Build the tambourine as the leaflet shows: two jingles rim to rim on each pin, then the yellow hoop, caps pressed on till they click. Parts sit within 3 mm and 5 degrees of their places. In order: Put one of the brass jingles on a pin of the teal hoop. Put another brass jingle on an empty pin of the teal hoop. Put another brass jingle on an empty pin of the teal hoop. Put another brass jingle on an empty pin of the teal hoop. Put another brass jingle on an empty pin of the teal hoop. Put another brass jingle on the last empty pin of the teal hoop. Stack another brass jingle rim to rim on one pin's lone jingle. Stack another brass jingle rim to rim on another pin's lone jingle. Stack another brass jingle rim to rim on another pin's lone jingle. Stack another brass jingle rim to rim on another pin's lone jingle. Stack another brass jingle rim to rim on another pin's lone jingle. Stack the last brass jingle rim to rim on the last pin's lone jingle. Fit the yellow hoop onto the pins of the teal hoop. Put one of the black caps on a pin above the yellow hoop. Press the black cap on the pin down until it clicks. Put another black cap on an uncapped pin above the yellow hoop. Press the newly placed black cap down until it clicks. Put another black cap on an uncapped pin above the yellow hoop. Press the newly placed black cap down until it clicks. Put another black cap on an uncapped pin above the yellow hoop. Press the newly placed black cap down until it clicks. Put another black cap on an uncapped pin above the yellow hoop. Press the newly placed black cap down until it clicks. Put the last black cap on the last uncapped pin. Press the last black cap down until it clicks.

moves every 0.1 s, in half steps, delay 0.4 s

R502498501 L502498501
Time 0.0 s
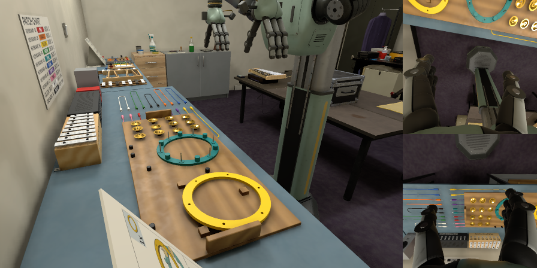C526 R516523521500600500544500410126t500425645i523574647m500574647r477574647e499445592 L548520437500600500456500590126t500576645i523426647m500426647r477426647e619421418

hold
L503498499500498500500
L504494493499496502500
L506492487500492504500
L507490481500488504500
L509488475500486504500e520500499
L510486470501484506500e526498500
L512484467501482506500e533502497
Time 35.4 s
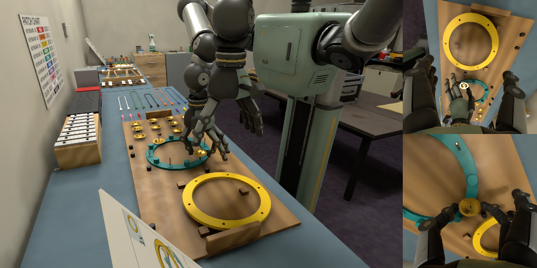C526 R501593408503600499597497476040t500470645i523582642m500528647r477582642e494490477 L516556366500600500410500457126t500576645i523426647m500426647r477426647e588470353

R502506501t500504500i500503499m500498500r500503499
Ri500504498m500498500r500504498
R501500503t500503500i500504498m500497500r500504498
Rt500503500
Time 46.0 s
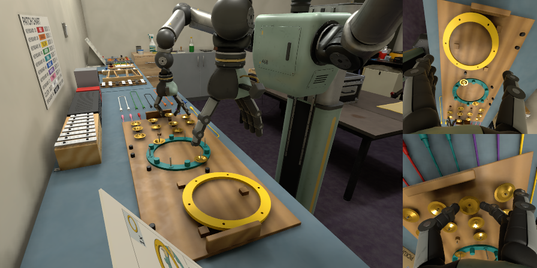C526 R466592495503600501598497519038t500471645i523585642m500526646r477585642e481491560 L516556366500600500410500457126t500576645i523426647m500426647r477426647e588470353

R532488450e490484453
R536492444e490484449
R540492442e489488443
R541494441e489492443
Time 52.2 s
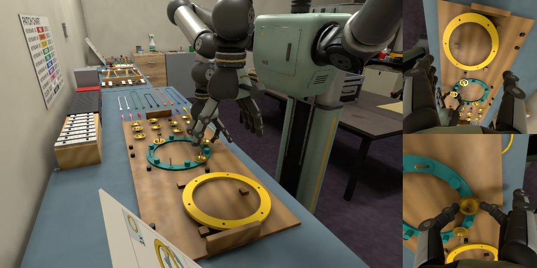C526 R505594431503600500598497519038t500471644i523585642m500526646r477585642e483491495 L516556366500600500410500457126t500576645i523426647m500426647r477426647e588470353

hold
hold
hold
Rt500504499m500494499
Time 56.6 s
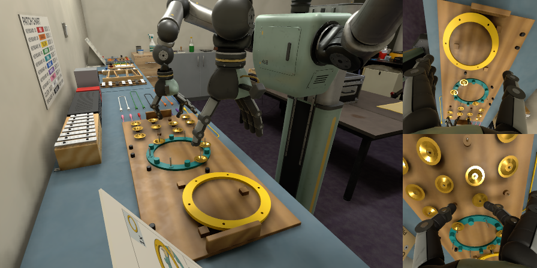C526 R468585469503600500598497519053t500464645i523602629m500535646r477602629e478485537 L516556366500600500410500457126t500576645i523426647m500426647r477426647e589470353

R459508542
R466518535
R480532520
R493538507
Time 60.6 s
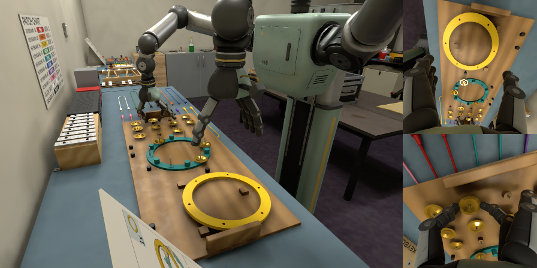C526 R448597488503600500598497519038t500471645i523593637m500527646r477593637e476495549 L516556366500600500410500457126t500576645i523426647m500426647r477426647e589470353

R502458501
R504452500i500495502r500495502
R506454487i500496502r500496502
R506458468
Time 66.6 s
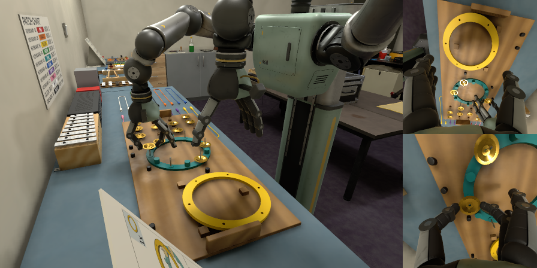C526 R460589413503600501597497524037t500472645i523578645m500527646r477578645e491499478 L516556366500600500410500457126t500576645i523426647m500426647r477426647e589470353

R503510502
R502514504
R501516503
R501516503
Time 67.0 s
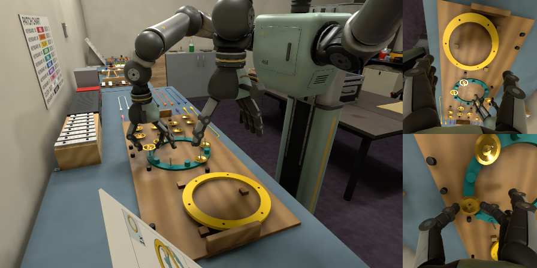C526 R459590413503600501597497524037t500472645i523578645m500527646r477578645e491499478 L516556366500600500410500457126t500576645i523426647m500426647r477426647e589470353

R502514504
R502512504
R502510504
R502506504
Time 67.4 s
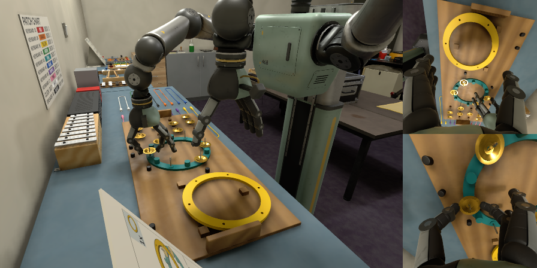C526 R459594413503600501597497524037t500472645i523578645m500527646r477578645e491501478 L516556366500600500410500457126t500576645i523426647m500426647r477426647e589470353

R502502504
hold
hold
hold
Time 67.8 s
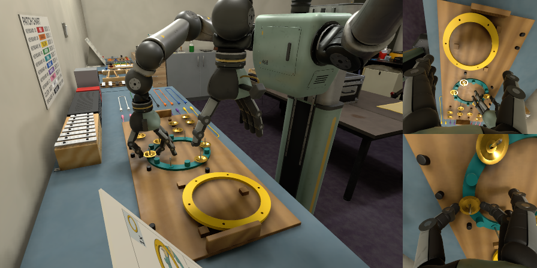C526 R460596413503600501597497524037t500472645i523578645m500527646r477578645e490503477 L516556366500600500410500457126t500576645i523426647m500426647r477426647e589470353

Rt500504499m500494498
Rt500499500m500499500
Rm500501500
Rt500499500
Rt500499500m500501500
Rt500499500m500501500
Rt500495500i500502499m500505500r500502499
Rt500493500i500513493m500506500r500513493
Rt500494500i500518489r500518489
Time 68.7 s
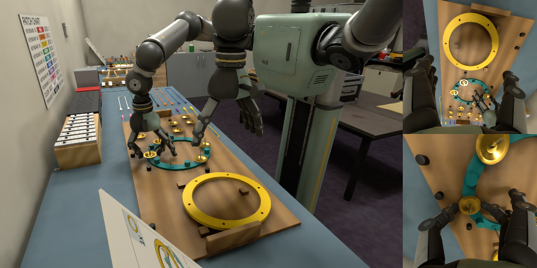C526 R460597413503600501597497524041t500470645i523578645m500528647r477578645e490503477 L516556366500600500410500457126t500576645i523426647m500426647r477426647e589470353

Ri500518488r500518488
Ri500512491r500512491
Ri500509493r500509493
hold
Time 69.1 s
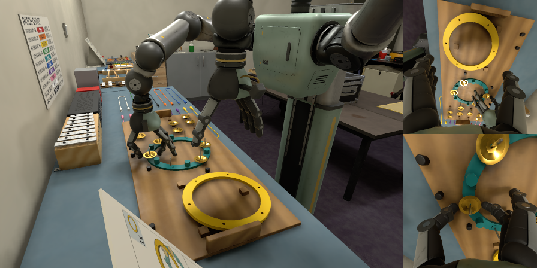C526 R460597413503600501597497524047t500467645i523581644m500532647r477581644e490503477 L516556366500600500410500457126t500576645i523426647m500426647r477426647e589470353

hold
R502494504
R502486504
R501476503
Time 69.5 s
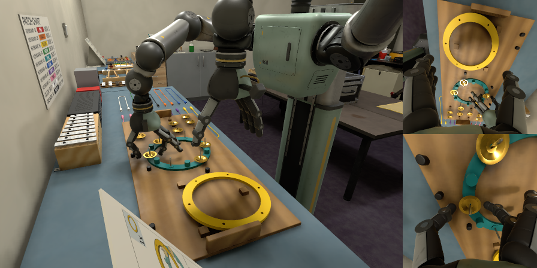C526 R460597413503600501597497524053t500464645i523599632m500534647r477599632e490503477 L516556366500600500410500457126t500576645i523426647m500426647r477426647e589470353

R500468504
R503458507e507472500
R504454512
R507464533500504500500
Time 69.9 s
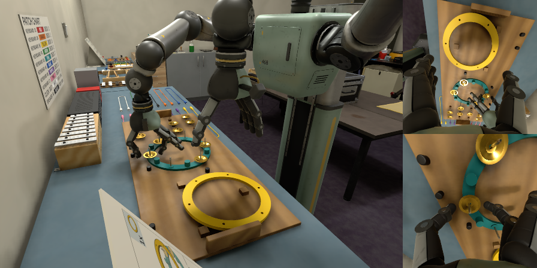C526 R460596413503600501597497524053t500464645i523602629m500534647r477602629e490503478 L516557366500600500410500457126t500576645i523426647m500426647r477426647e589470353

R510478554500510500500
R514492571500516500500
R515496576500520500500e465476577
R517498580500524500500e471476579
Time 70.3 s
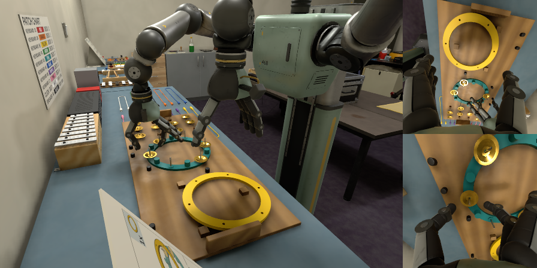C526 R460587414503600501597497524053t500464645i523602629m500534647r477602629e491497479 L516557366500600500410500456126t500576645i523426647m500426647r477426647e589471353

R520496584501524498500
R518498587501524498500
R515496588498526499500
R515496591500526500500
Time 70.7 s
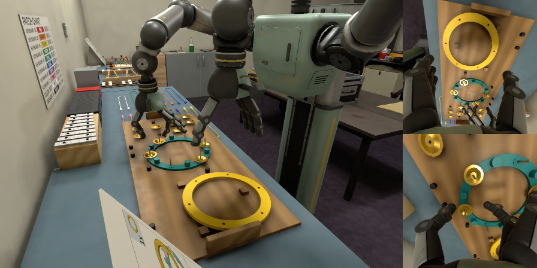C526 R462585427502600500599498513053t500463645i523602629m500534647r477602629e483491495 L516556366500600500410500457126t500576645i523426647m500426647r477426647e588470353

R514496590501526498500e495488582
R515498588501526498500e503478576
R517498585501524498500e503488576
R517498580500522500500e502500575
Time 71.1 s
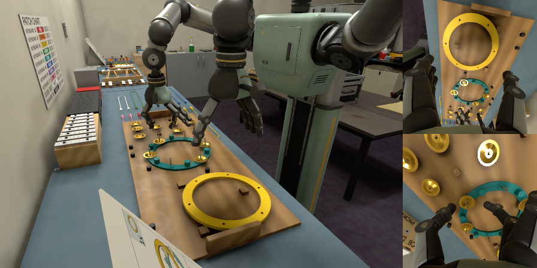C526 R466584445502600499600498494053t500463645i523602629m500534647r477602629e477489515 L516557366500600500410500456126t500576645i523426647m500426647r477426647e589470353

R515500576500522500500e505506570
R513506568501514498500
R512516560501508498500
R508530536
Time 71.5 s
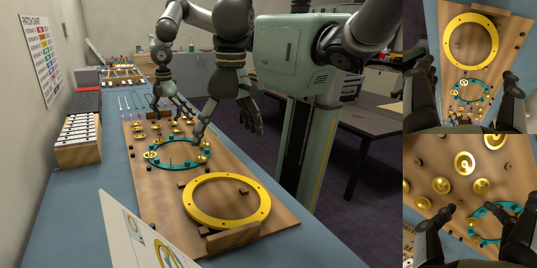C526 R469584464503600499597497475053t500463645i523602629m500535647r477602629e477486534 L516556366500600500410500457126t500576645i523426647m500426647r477426647e589470353

R505544515
R501544503
R500534500
R502522501
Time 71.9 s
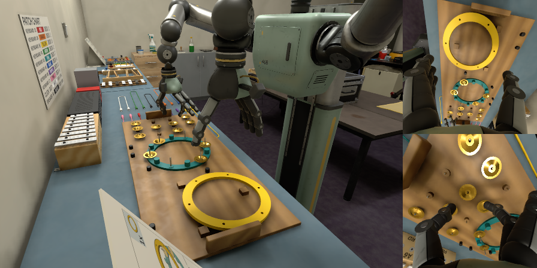C526 R471586478503600499593497464053t500463645i523602629m500535647r477602629e478488548 L516556366500600500410500457126t500576645i523426647m500426647r477426647e588470353

R503514502
hold
hold
hold
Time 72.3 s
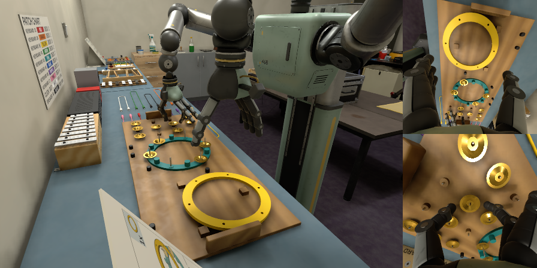C526 R472595480503600499593497464053t500463645i523602629m500535647r477602629e477493548 L516557366500600500410500456126t500576645i523426647m500426647r477426647e588470353

hold
hold
hold
hold
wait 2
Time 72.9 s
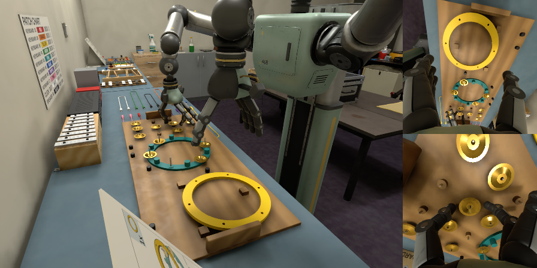C526 R472597480503600499593497464053t500463645i523602629m500535647r477602629e476494548 L516556366500600500410500457126t500576645i523426647m500426647r477426647e588470353

R501500498
hold
R501498498
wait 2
Rt500502500m500498500
R501498498t500505500m500495500
hold
Rt500505500m500495500
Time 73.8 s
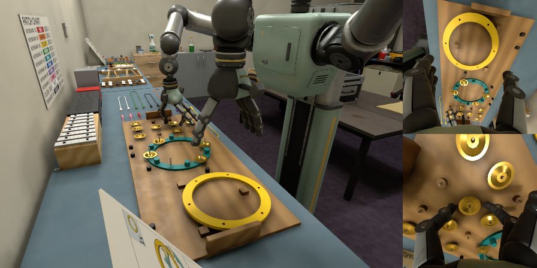C526 R472597480503600499593497464053t500464645i523602629m500534647r477602629e476494548 L516556366500600500410500457126t500576645i523426647m500426647r477426647e588470353

Rt500505500m500495500
Rt500505500m500495500
Rt500501500m500499500
Rt500503499i500499501m500494498r500499501
Rt500506498i500494505m500489497r500494505
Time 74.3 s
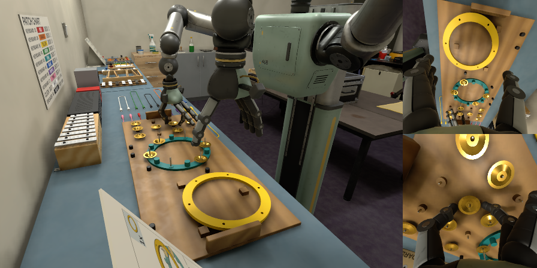C526 R472597480503600499593497464044t500468645i523602629m500530647r477602629e476494547 L516556366500600500410500457126t500576645i523426647m500426647r477426647e588470353

hold
Rt500507499i500494505r500494505
Ri500494505r500494505
Ri500494505r500494505
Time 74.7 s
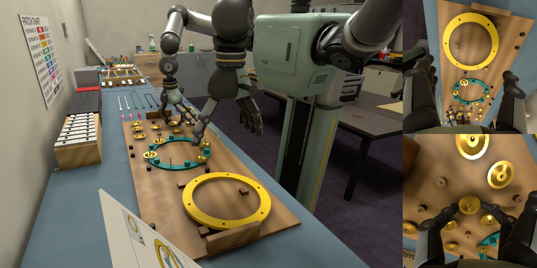C526 R472597480503600499593497464041t500469645i523602630m500528647r477602630e476494547 L516556366500600500410500457126t500576645i523426647m500426647r477426647e588470353

Ri500493505r500493505
hold
R502496501
Ri500497502r500497502
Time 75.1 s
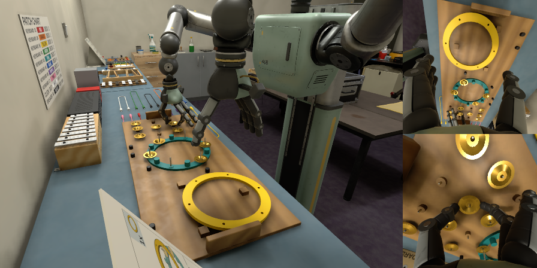C526 R472597480503600499593497464039t500470645i523595636m500527646r477595636e476494547 L516556366500600500410500457126t500576645i523426647m500426647r477426647e588470353

R502492501i500497502r500497502
R503490499i500498501r500498501
R503486499t500507499m500493499
R502482501
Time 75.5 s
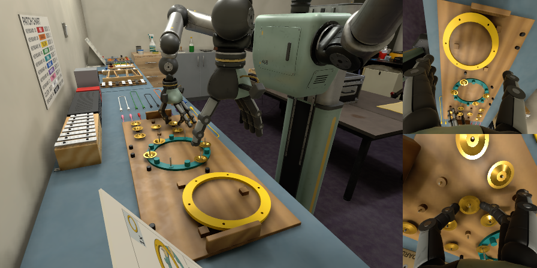C526 R472596480503600499593497464038t500471645i523589640m500527646r477589640e476494547 L516556366500600500410500457126t500576645i523426647m500426647r477426647e588470353

R500480500t500507498i500498501r500498501
R503478499
R502474501i500496502m500491498r500496502
R502472501t500504499m500493498
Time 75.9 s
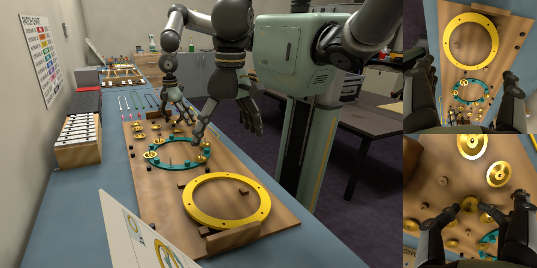C526 R472594480503600499593497464032t500473645i523586641m500522646r477586641e477493548 L516556366500600500410500457126t500576645i523426647m500426647r477426647e588470353

R503470499500502500500t500502500i500499500m500496499r500499500
R503470495500508500500i500502498r500502498
R506472487500516500500i500505497r500505497
R510478480500524500500i500506497r500506497e501484479
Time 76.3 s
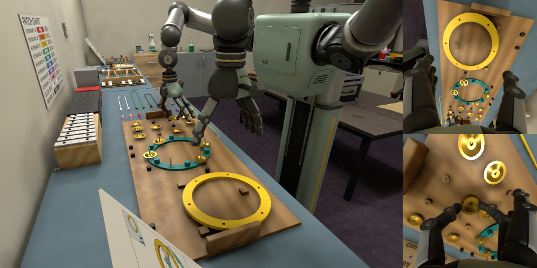C526 R471589479503600499593497464031t500475644i523584643m500523646r477584643e477491549 L516556366500600500410500457126t500576645i523426647m500426647r477426647e588470353

R513486475500530500500e501476472
R514490471500532500500i500503498r500503498e499484468
R515494469500532500500e497496467
R518496469500532500500t500504499i500499500m500494498r500499500
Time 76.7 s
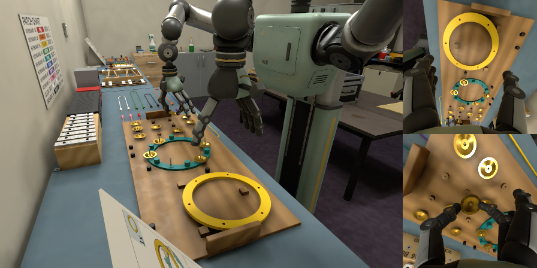C526 R472584478503600499591497458032t500474645i523584642m500524646r477584642e478489548 L516556366500600500410500456126t500576645i523426647m500426647r477426647e588470353

R516494468500532500500i500498501m500493498r500498501
R516494468500532500500t500505499i500495503m500492498r500495503
R517496466500534500500i500494503m500491497r500494503
R517494466498534499500i500493504r500493504
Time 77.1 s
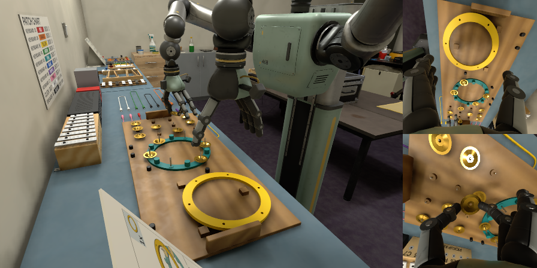C526 R475582471502600498577497436032t500474645i523589639m500524646r477589639e478485543 L516557366500600500410500456126t500576645i523426647m500426647r477426647e588470353

R516494468498534499500i500494503r500494503
R515494469499532502500i500495502r500495502e500496467
R517494470499530502500e505484463
R518494469500530500500e508478462
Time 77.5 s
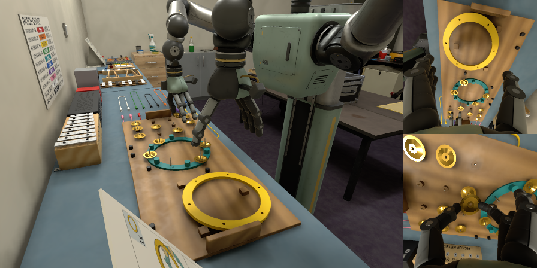C526 R478581463502600498558497419031t500474645i523584642m500523646r477584642e477486536 L516556366500600500410500457126t500576645i523426647m500426647r477426647e588470353

R517494470500530500500e507488464
R514494471500528500500e503498469
R513494473498520499500
R513498475498512499500
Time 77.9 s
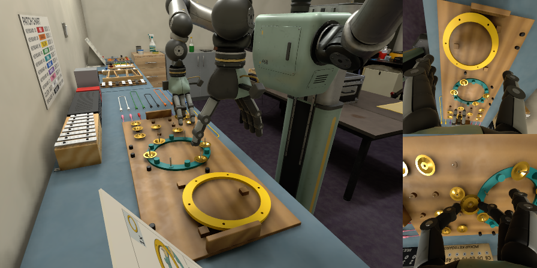C526 R482580456501600497537497407031t500474645i523578644m500523646r477578644e477484529 L516556366500600500410500457126t500576645i523426647m500426647r477426647e588470353

R511508479
R510516485
R504518493
R503518499
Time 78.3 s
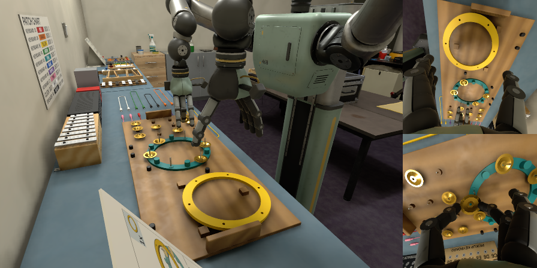C526 R484579449501600497520497402031t500474645i523578644m500523646r477578644e479483522 L516557366500600500410500456126t500576645i523426647m500426647r477426647e588470353

R501518503
R501516503
R501512503
R503508502
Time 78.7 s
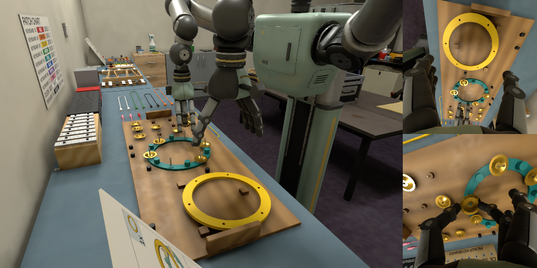C526 R486582446501600497519497402031t500474645i523578644m500523646r477578644e478485518 L516556366500600500410500457126t500576645i523426647m500426647r477426647e588470353

R503506502
R502504501
hold
hold
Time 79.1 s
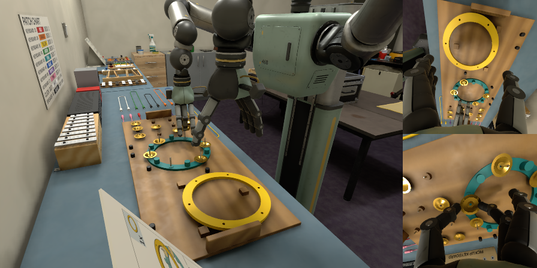C526 R486586446501600497519497402031t500474645i523578644m500523646r477578644e477487517 L516556366500600500410500457126t500576645i523426647m500426647r477426647e588470353

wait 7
R502500504
R501502506
R500504507
R501504506
R502504504
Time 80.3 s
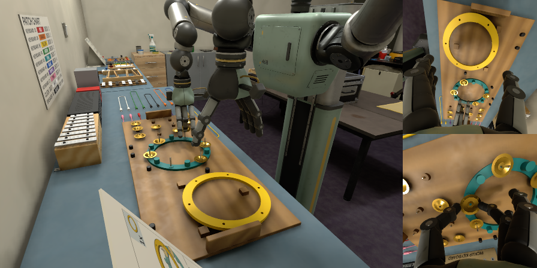C526 R486587446501600497519497402031t500474645i523578644m500523646r477578644e477488517 L516556366500600500410500457126t500576645i523426647m500426647r477426647e588470353

R503504502
hold
hold
R501498503
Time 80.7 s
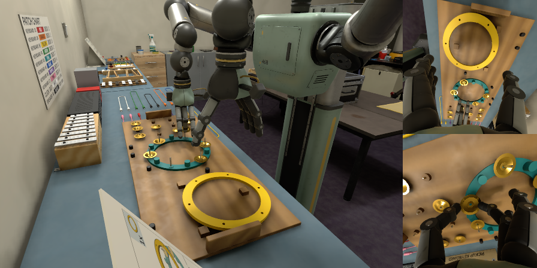C526 R486588447501600497519497402031t500474645i523578644m500523646r477578644e477488517 L516556366500600500410500457126t500576645i523426647m500426647r477426647e588470353

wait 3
R501500503
hold
R501502503
R501504503
R501508503
R501510503
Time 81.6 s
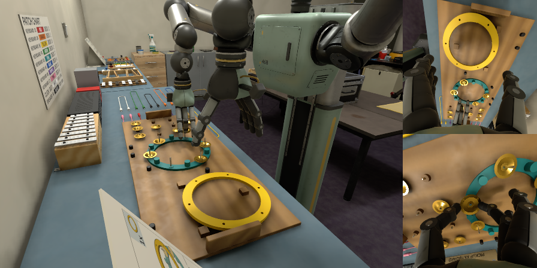C526 R486588447501600497519497402031t500474645i523578644m500523646r477578644e477489517 L516556366500600500410500457126t500576645i523426647m500426647r477426647e588470353

R502512501
R502514501
R501514503
R501512503
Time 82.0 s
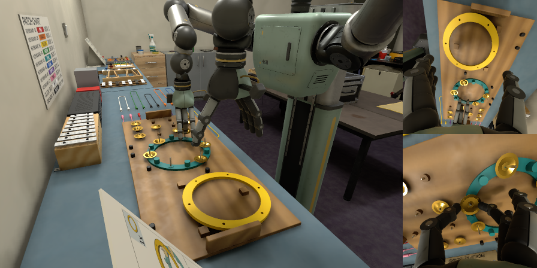C526 R486590447501600497519497402031t500474645i523578644m500523646r477578644e477490517 L516556366500600500410500457126t500576645i523426647m500426647r477426647e588470353

R501510503e501500491
R501508503e503498492
Re500502496
R501502503
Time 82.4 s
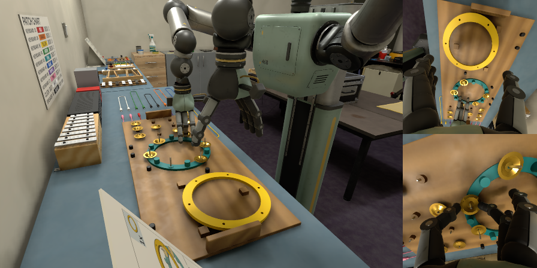C526 R486593447501600497519497402031t500474645i523578644m500523646r477578644e476492517 L516556366500600500410500457126t500576645i523426647m500426647r477426647e588470353

Ri500501500m500493498r500501500
Ri500502500r500502500
Rt500503499i500503499m500494499r500503499
Rt500502499i500505498m500496499r500505498
